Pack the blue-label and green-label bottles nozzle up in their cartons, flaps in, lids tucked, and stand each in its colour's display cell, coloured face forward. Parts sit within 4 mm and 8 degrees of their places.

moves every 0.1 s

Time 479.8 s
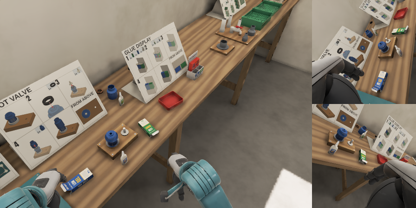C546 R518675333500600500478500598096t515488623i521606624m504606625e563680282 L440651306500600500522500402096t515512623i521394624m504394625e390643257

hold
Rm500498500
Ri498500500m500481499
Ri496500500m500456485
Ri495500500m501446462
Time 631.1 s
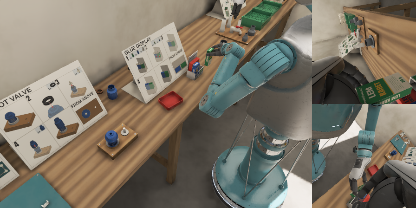C546 R607633540505599515451516414003t515533625i516560626m506544575e681599550 L578678521433553552439500421034t515479624i521430625m504429624e563681422

L499513501
L499504500
hold
hold
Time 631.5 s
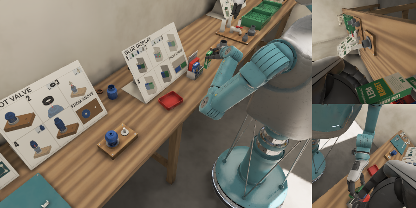C546 R607633540505599515451516414003t515533625i516560626m506544575e681599550 L577682522434554552438500421034t515479624i521430625m504429624e563681420

L497505506501500506500
L494510512502501511500
L492511514503501511500
L491509511502500509500
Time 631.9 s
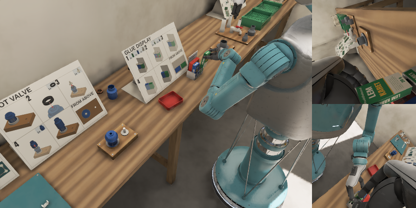C546 R607633540505599515451516414003t515533625i516560626m506544575e681599550 L574685526428543554438494422034t515479624i521430625m504429624e563681421

L492507508501500507500
L494506506501501505500
L496504503
L498502501
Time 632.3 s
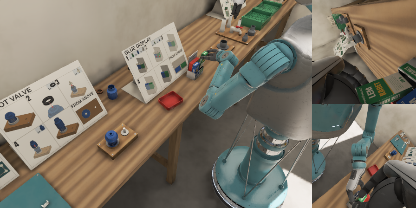C546 R607633540505599515451516414003t515533625i516560626m506544575e681599550 L572687528426538555438491422034t515479624i521430625m504429624e563681421

hold
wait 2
L501501500
L501502499
L500503499
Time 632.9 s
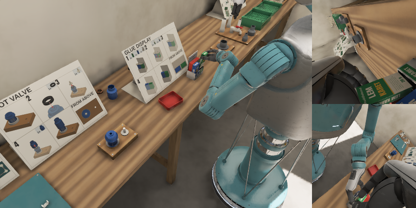C546 R607633540505599515451516414003t515533625i516560626m506544575e681599550 L572687528426538555438491422034t515479624i521430625m504429624e563681421

L500503499
L502503500
L504502501
L503502500
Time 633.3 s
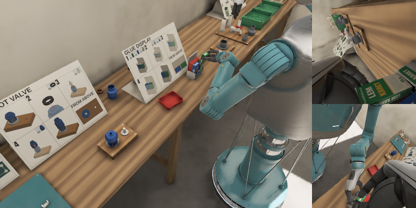C546 R607633540505599515451516414003t515533625i516560626m506544575e681599550 L573688528426538555438491422034t515479624i521430625m504429624e564682421

L501503500
L498503500499499498500
L496502501499499496500
L495501501499500494500
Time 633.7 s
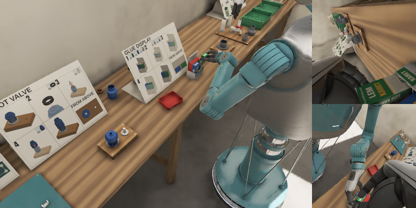C546 R607633540505599515451516414003t515533625i516560626m506544575e681599550 L572690529427541554438493422034t515479624i521430625m504429624e564682421

L495502500499500494500
L495502500499500494500
L495503501500500495500
L496503501500500495500
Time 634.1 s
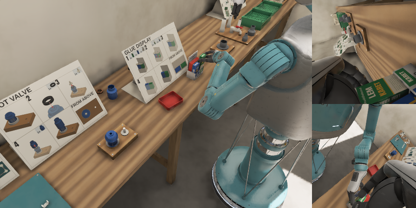C546 R607633540505599515451516414003t515533625i516560626m506544575e681599550 L570691529430548554438498422034t515479624i521430625m504429624e562681420

L496504500499500495500
L496503501499500495500
L496503501499500495500
hold
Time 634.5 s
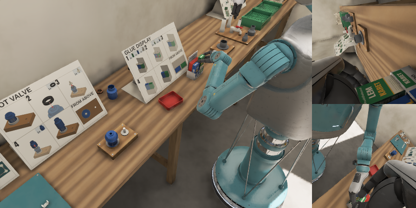C546 R607633540505599515451516414003t515533625i516560626m506544575e681599550 L569693529434553553438501422034t515479624i521430625m504429624e561680420

L499501500
hold
hold
Lt500490498i500507499m501503500
Lt500497500i500502500m500501500
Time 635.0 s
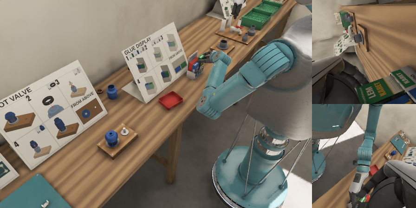C546 R607633540505599515451516414003t515533625i516560626m506544575e681599550 L569693529434553553438501422035t515479624i521430626m504429625e560680420

Lt500501500i500499500m500499500
Lt500501500
Lt500501500i500498500m500498500
Lt500502500i500498500m500498500
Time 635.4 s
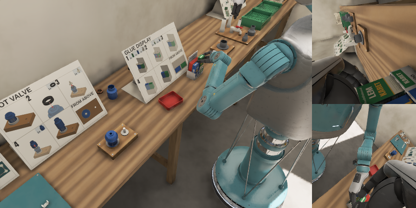C546 R607633540505599515451516414003t515533625i516560626m506544575e681599550 L569693529434553553438501422039t515482625i521428626m504427625e560680420

Lt500505500i500493500m500494500
Lt500506500i500493500m500494500
Lt500504500
hold
hold
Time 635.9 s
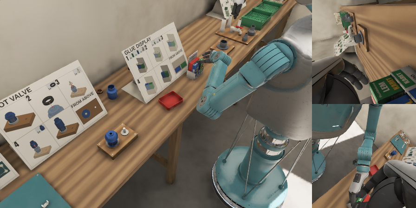C546 R607633540505599515451516414003t515533625i516560626m506544575e681599550 L569693529434553553438501422052t515487625i521420626m504420625e560680420

hold
Lm500499501
hold
L501500499
L504499497
L508498494
L511496491
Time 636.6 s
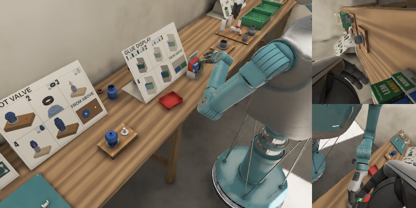C546 R607633540505599515451515414003t515533625i516560626m506544575e681599550 L571692527434553553438501422052t515487625i521420626m504419626e561681419

L512493489
L513489489
L513487489
L508491493
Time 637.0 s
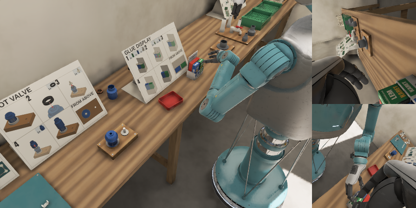C546 R607633540505599515451515414003t515533625i516560626m506544575e681599550 L576688522434553553438501422052t515487625i521420626m504419626e563682417

L503497497
hold
hold
L505491497
L509481493
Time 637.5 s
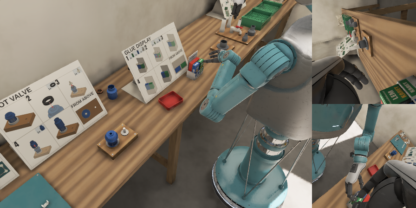C546 R607633540505599515451516414003t515533625i516560626m506544575e681599550 L577686522434553553438501422052t515487625i521420626m504419626e564682418

L511478492
L511479492
L511480492
L510482493
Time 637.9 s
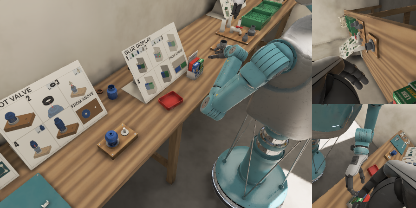C546 R607633540505599515451516414003t515533625i516560626m506544575e681599550 L582677518434553553438501422052t515487625i521420626m504419626e565682421

L506488496
hold
hold
hold
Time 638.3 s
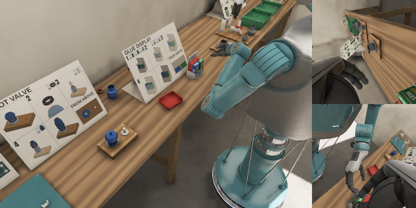C546 R607633540505599515451516414003t515533625i516560626m506544575e681599550 L584674517434553553438501422052t515487625i521420626m504419626e566682422

hold
hold
hold
hold
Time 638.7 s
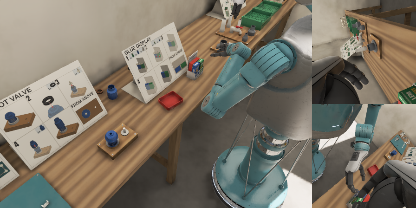C546 R607633540505599515451516414003t515533625i516560626m506544575e681599550 L584674517434553553438501422052t515487625i521420626m504419626e566682422

hold
hold
hold
hold
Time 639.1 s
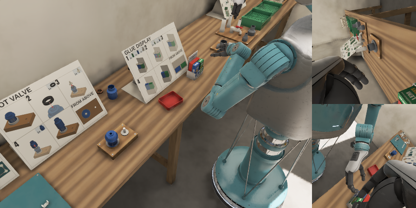C546 R607633540505599515451516414003t515533625i516560626m506544575e681599550 L584674517434553553438501422052t515487625i521420626m504419626e566682422

done
